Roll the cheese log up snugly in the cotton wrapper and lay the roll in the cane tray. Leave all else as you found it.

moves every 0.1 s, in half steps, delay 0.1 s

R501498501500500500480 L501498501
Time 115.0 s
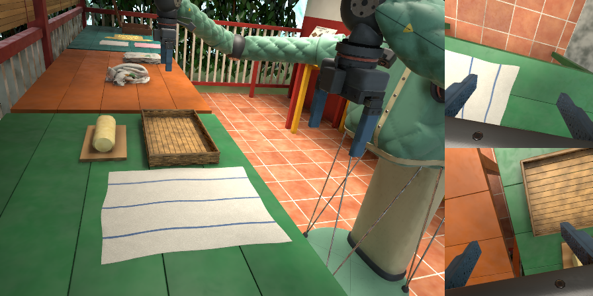C526 R454558525500600500531500405110e521546623 L554549374500600500532500405110e653540311

R500498497500504500500
R500498492500508500500e491494484
R495498482500516500500e488480481
R491496474499522501500e485468478
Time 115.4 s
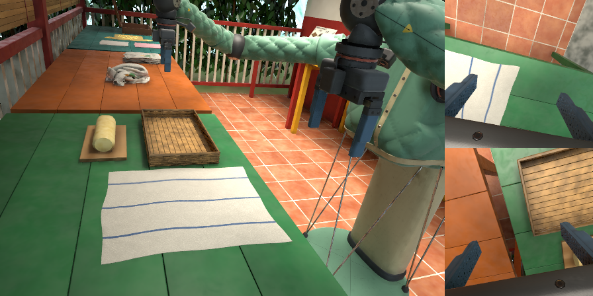C526 R453558524500600500527500404110e521546623 L553549374500600500532500405110e653540311

R487498467499526501500e481470470
R484498464500530500500e478466462
R483500458500532500500e478464459
R483500458499532501500e481468461
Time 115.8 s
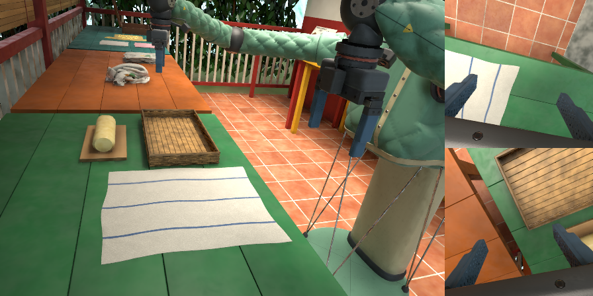C526 R450559516500600500507500400090e518538619 L553549374500600500532500405110e653540311

R483502458499534501500e481470459 L503496503
R483504456500534500500e479476452
R483506456500532500500
R480506456499532501500
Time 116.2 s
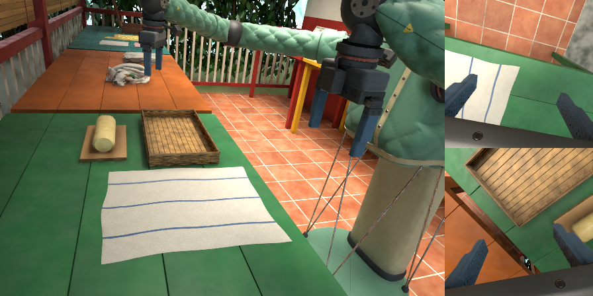C526 R446560507500600500481500402090e514530612 L554549374500600500532500405110e653540311

R480504456499532501500
R482506457500534500500
R482506457500532500500
R482508454499532501500
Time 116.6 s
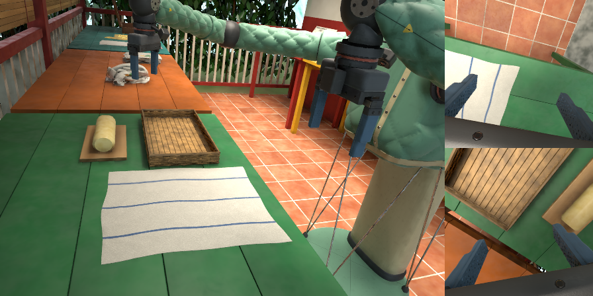C526 R441562497500600500458500409090e511531602 L554549374500600500532500405110e652540311

R480510453499532501500
R479510454499532501500
R477512453500532500500
R479512452500534500500
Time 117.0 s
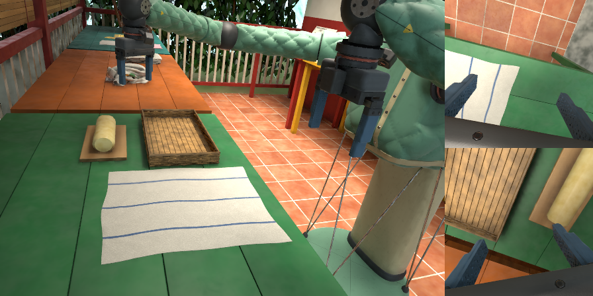C526 R436564486500600500438500422090e508531591 L554549374500600500532500405110e652540311

R479512452500534503500
R480512453500532503500
R480516453499532501500
R480522453499530501500
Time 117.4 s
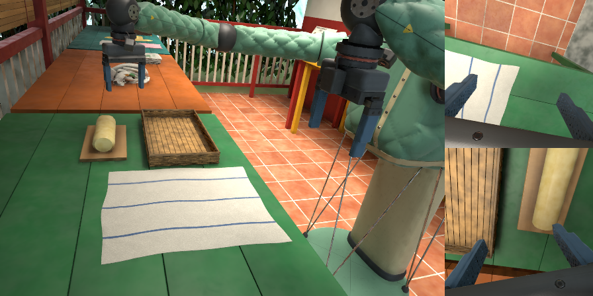C526 R431568475500600500420500440090e505532579 L554549374500600500532500405110e652540311

R479530449500530500500
R477538445500528500500
R477542448499526501500
R479544452499526501500
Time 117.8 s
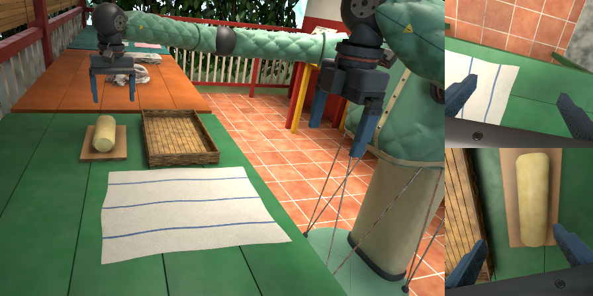C526 R426575464500600500409500459090e504534565 L554549374500600500532500405110e652540311

R484538464499520501500
R490530472500514503500
R495514485500510503500
R500502494500504500500
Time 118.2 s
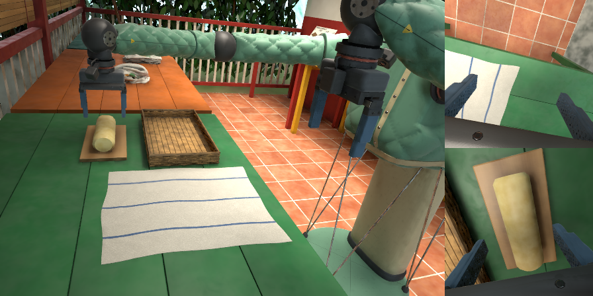C526 R423584456499600501404500472090e504537554 L554549374500600500532500405110e652540311

hold
hold
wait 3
R503494505
hold
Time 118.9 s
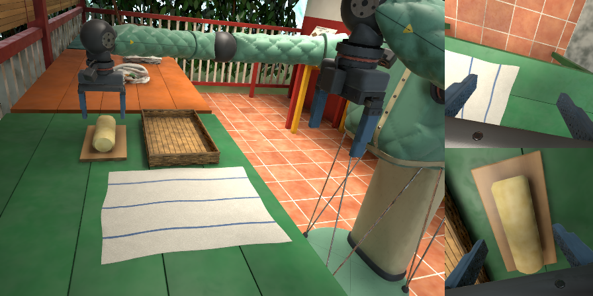C526 R423584455500600501404500472090e504538553 L554549374500600500532500405110e652540311

hold
hold
R503504503
R502512504
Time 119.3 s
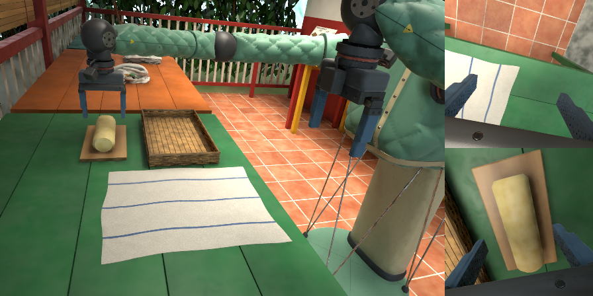C526 R423583456500600501404500472090e504538553 L554549374500600500532500405110e652540311

R502524504
R502530504
R503538503
R503540503499500501497
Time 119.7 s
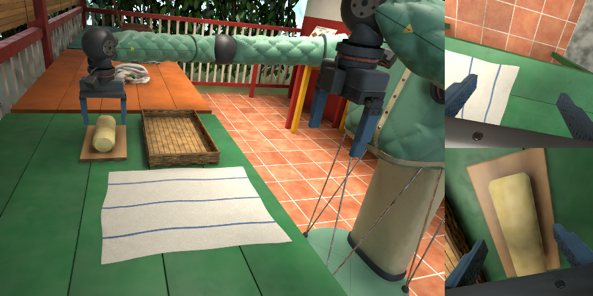C526 R423589456500600501404500472090e504540554 L554549374500600500532500405110e652540311

R503540503
R502534504500500500500
R503526503500500500497
R501518501
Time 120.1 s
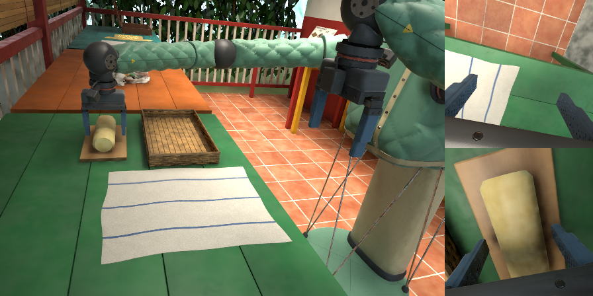C526 R423598456500600500404500472084e505544554 L554549374500600500532500405110e652540311

R500506503500500500497
hold
R503496503500500500497
hold
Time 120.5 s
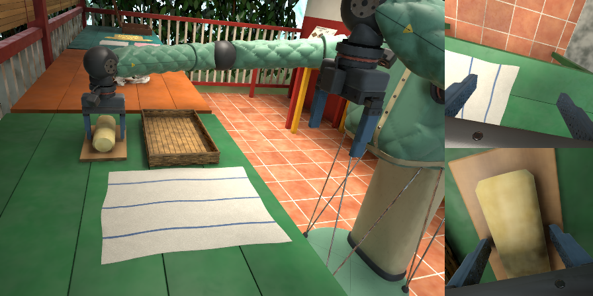C526 R423600456500600501404500472078e505546554 L554549374500600500532500405110e652540311

R501496501500500500497
hold
R501496501500500500497
hold
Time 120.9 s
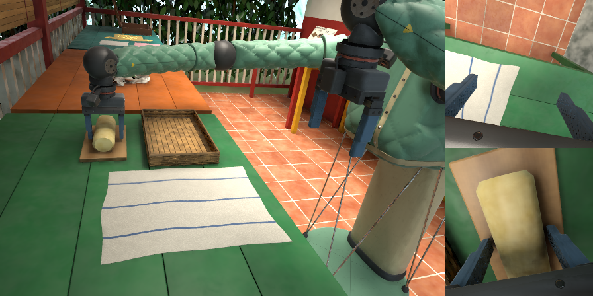C526 R423600456500600501404500472072e505545553 L554549374500600500532500405110e652540311

R503496503499500501497
hold
R502498504500500500497
hold
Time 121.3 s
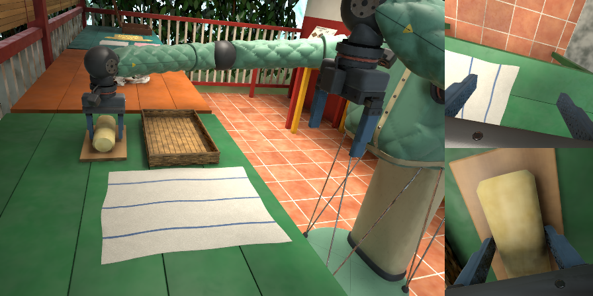C526 R423600456499600500404499472069e505546554 L554549374500600500532500405110e652540311

R501496501500500500497
hold
R501496501499500499497
hold
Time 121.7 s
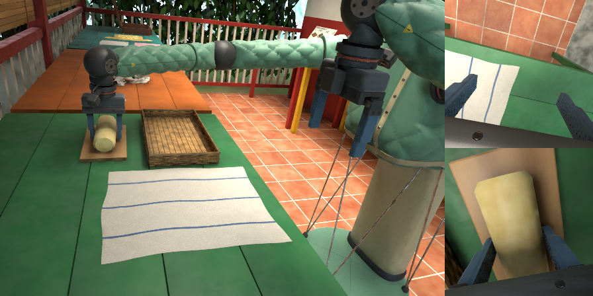C526 R423600456499600501404500472060e505545554 L554549374500600501532500405110e652540311

R502498504500500500497
hold
R502498504500500500497
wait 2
R503484503499500501497
R503470503
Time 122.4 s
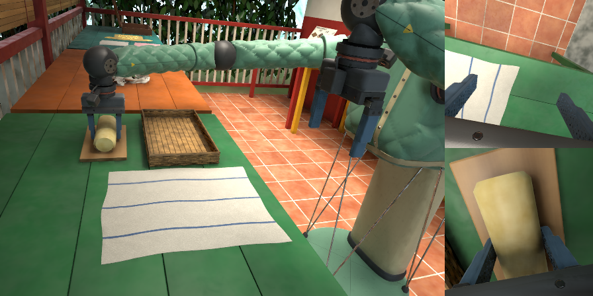C526 R423600456500600500404500472060e505546554 L554549374500600500532500405110e652540311

R504454498
R508446494
R516450485
R523458477
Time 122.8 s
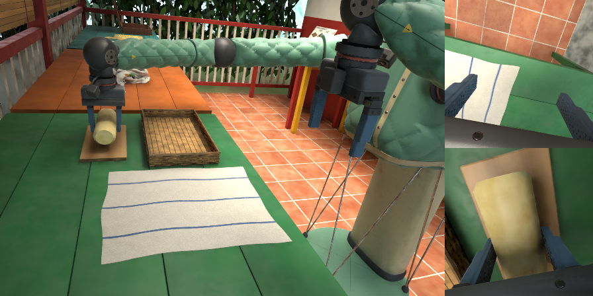C526 R423594456499600500404499472060e504542554 L554549374500600500532500405110e652540311

R533466465
R544470456
R552476450
R550482453
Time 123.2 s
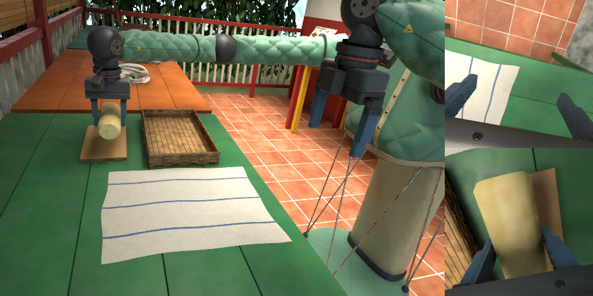C526 R430586448499600500404499472060e504539552 L554549374500600500532500405110e652540311

R550488453
R548494455
R547496456
R544494459
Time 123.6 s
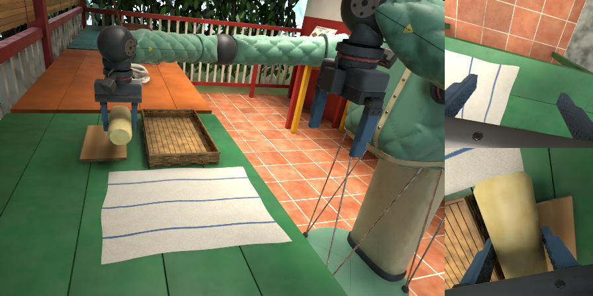C526 R440584437499600500404499472060e505539547 L554549374500600500532500405110e652540311

R547494456
R550494453
R550494456
R547494459
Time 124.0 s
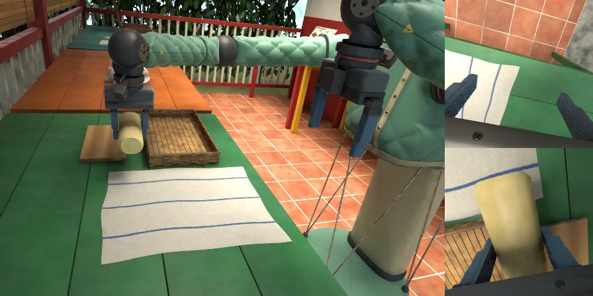C526 R450584427499600500404499472060e505540542 L554549374500600500532500405110e652540311

R547496459
R547496459
R547496459
R549494457
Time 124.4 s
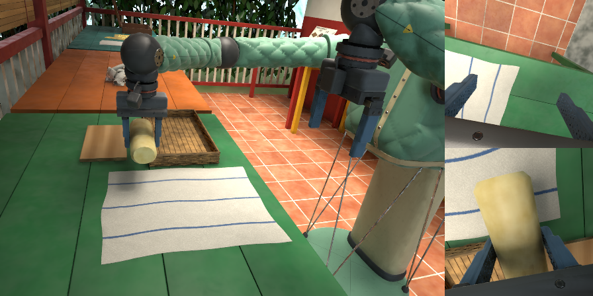C526 R460584418499600500404499472060e506540536 L554549374500600500532500405110e652540311

R547494459
R547494459
R548496455e515514444
R547498456
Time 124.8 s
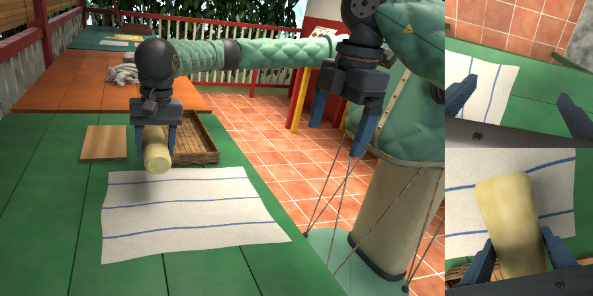C526 R468585409499600500404499472060e507541529 L554549374500600500532500405110e652540311

R550506453
R547514453
R541522456
R529526467
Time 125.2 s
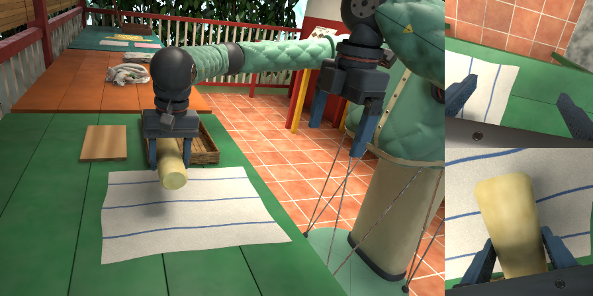C526 R480587397499600500404499472060e510543520 L554549374500600500532500405110e652540311

R521532479500500500500
R514534491
R507530498
R503524500
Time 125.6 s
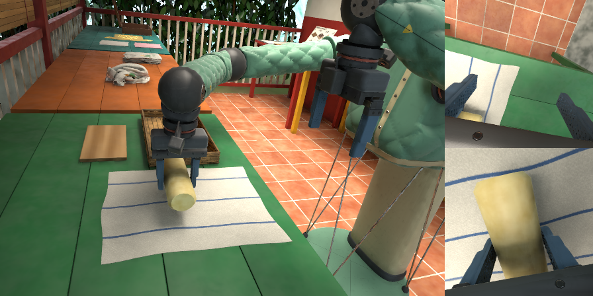C526 R484595392499600500404500472060e512547516 L554549374500600500532500405110e652540311

R501510501
R504500501
hold
hold
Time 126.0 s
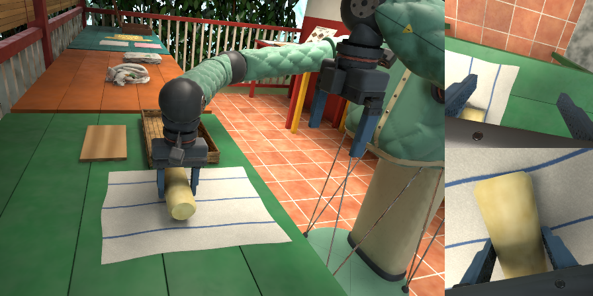C526 R485599391499600500404500472060e512549515 L554549374500600500532500405110e652540311

R500494503
R500498503
R500500503
R502502504
R503500503
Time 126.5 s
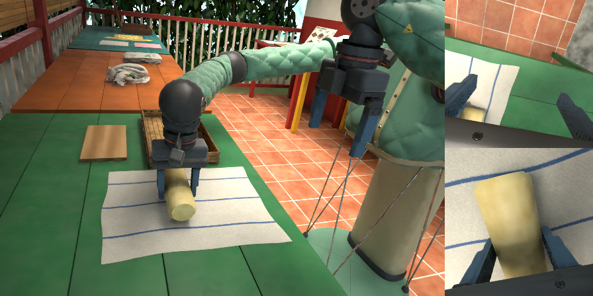C526 R484600391499600500404500472060e512549515 L554549374500600500532500405110e652540311

R503500503
R501500501
R501500501
R501500501
